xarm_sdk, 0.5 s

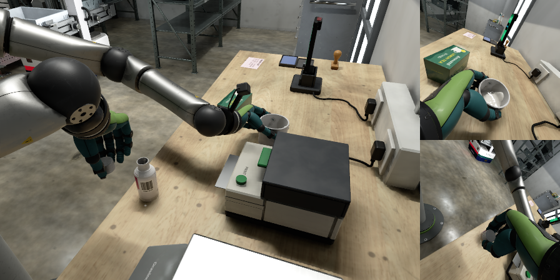R 489 91 162, 0 0 -100, -50 87 0, 21, tips 16 29 124, 20 66 126, 5 64 125, -12 60 121, -27 62 109. L 733 477 50, 80 29 -53, 34 -94 0, 70, tips 14 -7 125, 22 -92 126, 4 -92 126, -12 -91 122, -27 -93 108. Camera 804 -209 502, -28 75 -59, 94 34 -1
right.set_servo_cartesian([488.8, 90.5, 162.4, -180.0, 0.2, -150.0])
right.set_gripper_position(185)
right.move_thumb(16.5, 29.2, 123.8)
right.move_index(19.6, 66.0, 125.6)
right.move_middle(4.8, 64.2, 124.8)
right.move_ring(-12.5, 59.7, 121.1)
right.move_little(-27.1, 61.9, 109.2)
left.set_servo_cartesian([733.4, 477.3, 49.6, 179.7, -57.9, 20.1])
left.set_gripper_position(619)
left.move_thumb(14.2, -7.3, 125.3)
left.move_index(21.6, -92.0, 126.1)
left.move_middle(4.3, -92.4, 125.8)
left.move_ring(-12.3, -90.6, 121.9)
left.move_little(-27.2, -92.6, 108.0)

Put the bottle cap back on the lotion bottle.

right.set_servo_cartesian([488.9, 90.7, 162.7, -180.0, 0.2, -150.0])
right.set_gripper_position(50)
right.move_thumb(18.3, 57.0, 112.9)
right.move_index(19.7, 43.2, 117.1)
right.move_middle(5.6, 58.8, 122.8)
right.move_little(-27.0, 62.4, 109.3)
left.set_servo_cartesian([733.3, 477.3, 48.8, 179.7, -57.8, 20.1])
left.set_gripper_position(675)
left.move_thumb(15.0, -4.5, 125.2)
left.move_index(20.8, -95.2, 126.0)
left.move_middle(4.1, -95.1, 125.9)
left.move_ring(-12.6, -93.5, 121.8)
left.move_little(-27.2, -94.8, 106.9)
